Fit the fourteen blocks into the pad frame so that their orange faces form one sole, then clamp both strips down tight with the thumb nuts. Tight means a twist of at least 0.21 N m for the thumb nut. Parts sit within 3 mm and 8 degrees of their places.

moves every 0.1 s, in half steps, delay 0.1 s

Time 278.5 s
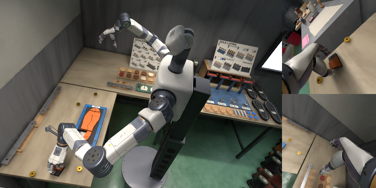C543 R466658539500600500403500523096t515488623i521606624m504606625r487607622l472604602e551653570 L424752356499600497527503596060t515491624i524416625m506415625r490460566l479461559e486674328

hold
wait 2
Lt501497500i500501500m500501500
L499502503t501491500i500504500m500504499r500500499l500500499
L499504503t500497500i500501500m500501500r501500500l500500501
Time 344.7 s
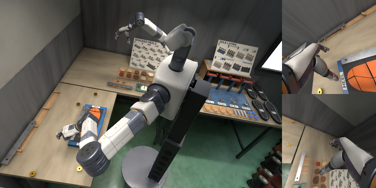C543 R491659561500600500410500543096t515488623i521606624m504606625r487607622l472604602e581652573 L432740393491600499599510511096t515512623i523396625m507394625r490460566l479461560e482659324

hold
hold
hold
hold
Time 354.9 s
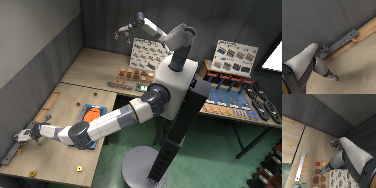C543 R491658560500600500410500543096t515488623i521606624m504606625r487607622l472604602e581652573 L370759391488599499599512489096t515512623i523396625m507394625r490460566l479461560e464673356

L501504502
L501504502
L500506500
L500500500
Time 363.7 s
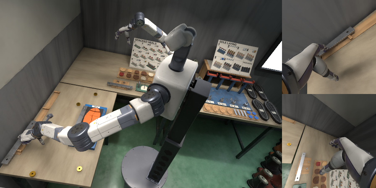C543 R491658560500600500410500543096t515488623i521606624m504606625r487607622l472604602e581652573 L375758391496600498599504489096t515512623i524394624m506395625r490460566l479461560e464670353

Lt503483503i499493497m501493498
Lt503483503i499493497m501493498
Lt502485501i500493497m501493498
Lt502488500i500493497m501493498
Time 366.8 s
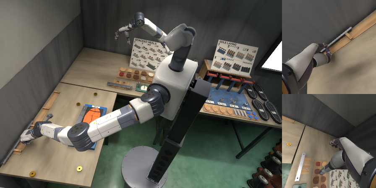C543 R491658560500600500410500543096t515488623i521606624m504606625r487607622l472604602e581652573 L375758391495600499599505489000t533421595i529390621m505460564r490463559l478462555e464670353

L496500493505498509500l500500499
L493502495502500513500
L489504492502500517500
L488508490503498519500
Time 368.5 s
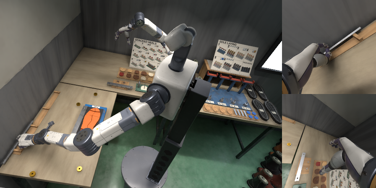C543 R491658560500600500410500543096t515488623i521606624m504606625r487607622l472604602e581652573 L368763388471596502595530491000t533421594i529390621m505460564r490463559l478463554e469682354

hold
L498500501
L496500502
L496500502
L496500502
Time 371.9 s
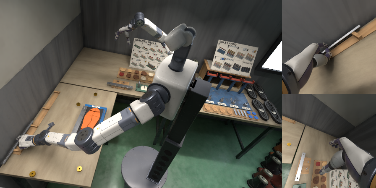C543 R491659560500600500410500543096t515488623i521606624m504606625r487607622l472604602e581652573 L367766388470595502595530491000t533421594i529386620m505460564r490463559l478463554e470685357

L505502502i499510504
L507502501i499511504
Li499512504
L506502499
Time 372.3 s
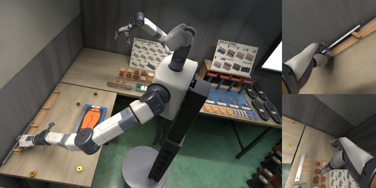C543 R491659560500600500410500543096t515488623i521606624m504606625r487607622l472604602e581652573 L367766388470595502595530491000t533421594i529386620m505460564r490463559l478463554e470684356

L506500499i499513504
Li499514504
L509502500i499515505
L509502500
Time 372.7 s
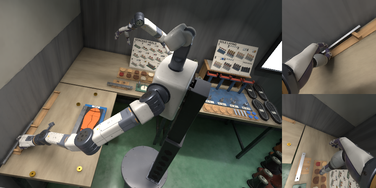C543 R491659560500600500410500543096t515488623i521606624m504606625r487607622l472604602e581652573 L367765388470595502595530491000t533421594i529387620m505460564r490463559l478463554e470684356

L507500501i498515505
L506500499i498517505
L508500498
Li499517505
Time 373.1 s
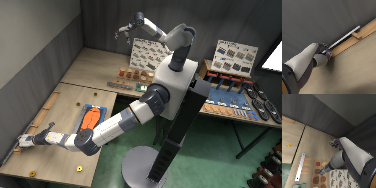C543 R491659560500600500410500543096t515488623i521606624m504606625r487607622l472604602e581652573 L368765388470595503595530491000t533421594i529388620m505460564r490463559l478463554e470684355

L509502500
Li499517505
L509502500i498517505
Li498518505
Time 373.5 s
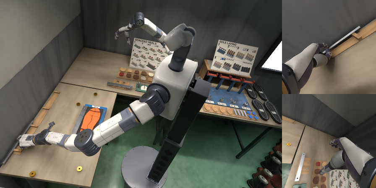C543 R491659560500600500410500543096t515488623i521606624m504606625r487607622l472604602e581652573 L368764388470595502595530492000t533421594i529389621m505460564r490463559l478463554e470684354

hold
L506504499
hold
L506502499i499518504
hold
L506504499
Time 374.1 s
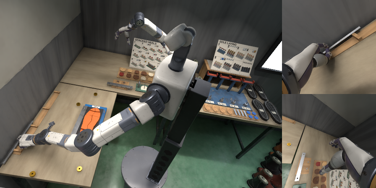C543 R491659560500600500410500543096t515488623i521606624m504606625r487607622l472604602e581652573 L368763388470595503595530491000t533421594i529390621m505460564r490463559l478463554e470683354

hold
Li498516504
hold
Li499510502
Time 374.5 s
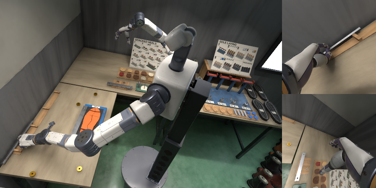C543 R492658560500600500410500543096t515488623i521606624m504606625r487607622l472604602e581652573 L368763388469595503595531491000t533421594i529396623m505460564r490463559l478463554e471683354

Li499510502
L502506499i499508502
L503500501i499507502
L505496513i499506502
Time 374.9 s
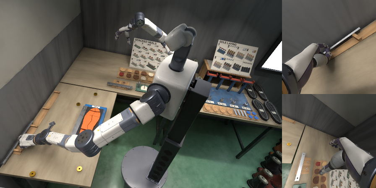C543 R491658560500600500410500543096t515488623i521606624m504606625r487607622l472604602e581652573 L368763388469595503595531491000t533421594i528396623m505460564r490463559l478463554e471683353

L504494529i499507502
L505494549
L504496561i501499499
L503498572i501491498
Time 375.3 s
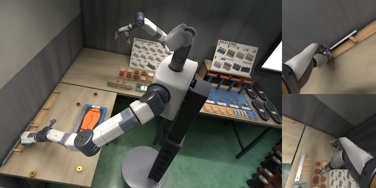C543 R491658560500600500410500543096t515488623i521606624m504606625r487607622l472604602e581652573 L369762393470595502595530491000t533421594i527402625m505460564r490463559l478463554e470683354

L504502579i501489497
L504502579
L502500571e489508544
L502500557
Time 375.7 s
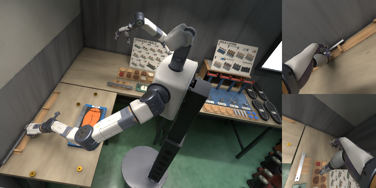C543 R491658560500600500410500543096t515488623i521606624m504606625r487607622l472604602e581652573 L370762411470595502595530491000t533421594i529391622m505460564r490463559l478463554e467686365

L503500546
L501502529
L501506515
hold
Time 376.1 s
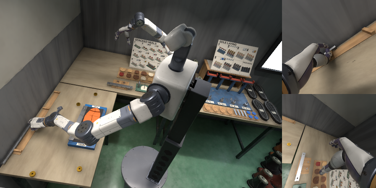C543 R491658560500600500410500543096t515488623i521606624m504606625r487607622l472604602e581652573 L370762419470595502595530491000t533421594i529391622m505460564r490463559l478463554e467687370

hold
hold
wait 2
L498500501
hold
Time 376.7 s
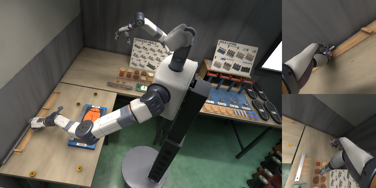C543 R491658560500600500410500543096t515488623i521606624m504606625r487607622l472604602e581652573 L370763419470595502595530491000t533421594i529391622m505460564r490463559l478463554e467687370

L496498502
L494498501
L492500502
L492504502
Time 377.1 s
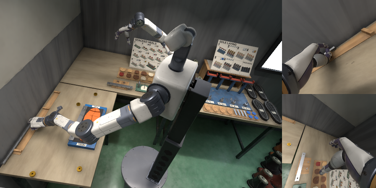C543 R491658560500600500410500543096t515488623i521606624m504606625r487607622l472604602e581652573 L369763419470595502595530491000t533421594i529391622m505460564r490463559l478463554e467687371

L495504503
L494504501
L496506502
L497506499
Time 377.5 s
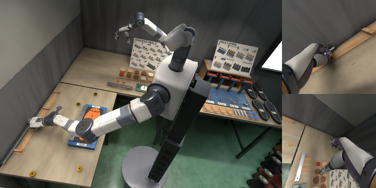C543 R491658560500600500410500543096t515488623i521606624m504606625r487607622l472604602e581652573 L368764420470595502595530491000t533421594i529391622m505460564r490463559l478463554e466688373

L498506501
L497506499
L498506501
L500506500
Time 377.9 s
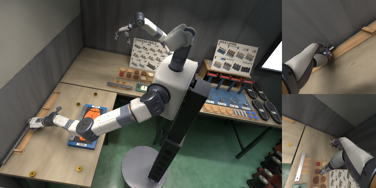C543 R491658560500600500410500543096t515488623i521606624m504606625r487607622l472604602e581652573 L368765420470595502595530491000t533421594i528391622m505460564r490463559l478463554e466688375

L500506500
L500506500
L500506500
hold
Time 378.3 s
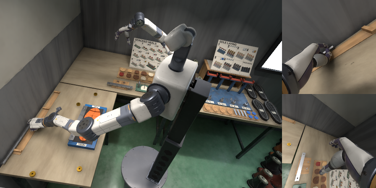C543 R491658560500600500410500543096t515488623i521606624m504606625r487607622l472604602e581652573 L368766420470595502595530491000t533421594i529391622m505460564r490463559l478463554e467689376

L502504499i500499500
hold
L500504500
Li501499499
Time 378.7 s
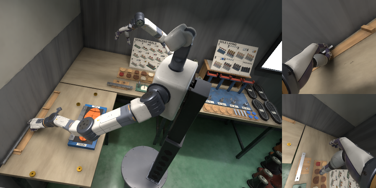C543 R491658560500600500410500543096t515488623i521606624m504606625r487607622l472604602e581652573 L368766420470595502595530491000t533421594i529390622m505460564r490463559l478463554e467689376

hold
L500502500500498500500i501500499
hold
L498500501500500500500i500501500
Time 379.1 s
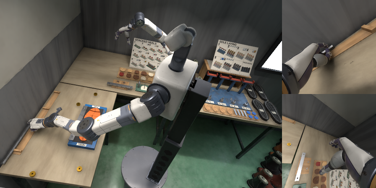C543 R491658560500600500410500543096t515488623i521606624m504606625r487607622l472604602e581652573 L368767420470595502595530492000t533421594i529389620m505460564r490463559l478463554e467689376

hold
L500500500i499502501
Li499501501
Li499502501
Li500501501
L502502499
hold
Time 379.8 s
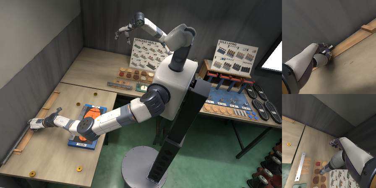C543 R491658560500600500410500543096t515488623i521606624m504606625r487607622l472604602e581652573 L368767420470595502595530491000t533421594i529390621m505460564r490463559l478463554e467689376

hold
L500502500i500502501
hold
L502502499
hold
L504500500
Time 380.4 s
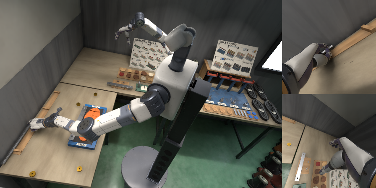C543 R491658560500600500410500543096t515488623i521606624m504606625r487607622l472604602e581652573 L368767420470595502595531491000t533421594i529388621m505460564r490463559l478463554e467690376

L504498500i499502500
L504498500
L504496500i499504501
L506494499i499505502
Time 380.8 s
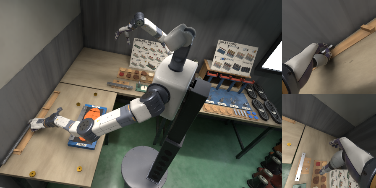C543 R491659560500600500410500543096t515488623i521606624m504606625r487607622l472604602e581652573 L369766420470595502595530491000t533421594i529388620m505460564r490463559l478463554e467689374

L506496499i500506502
L506496499i500506502
hold
Li500507502
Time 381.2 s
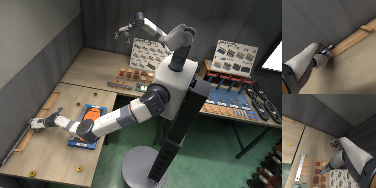C543 R491658560500600500410500543096t515488623i521606624m504606625r487607622l472604602e581652573 L370765420470595502595530491000t533421594i529389620m505460564r490463559l478463554e467689373

Li499507503
hold
hold
Li500507503
Li500508502
Li500507502
Li499508502
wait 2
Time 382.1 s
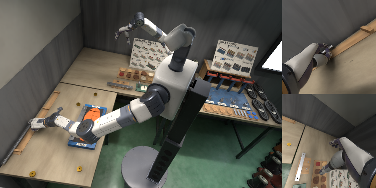C543 R491659560500600500410500543096t515488623i521606624m504606625r487607622l472604602e581652573 L369765420470595502595530492000t533421594i529390621m505460564r490463559l478463554e467689373

L504500500
L506500499i499508503
L508500498
L509500500
L507500501
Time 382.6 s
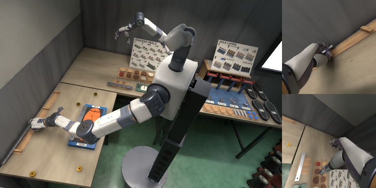C543 R491659560500600500410500543096t515488623i521606624m504606625r487607622l472604602e581652573 L370765419470595502595530492000t533421594i529389621m505460564r490463559l478463554e467689371

L507500501
L509500500i500509503
L509500500
L509500500i500510503
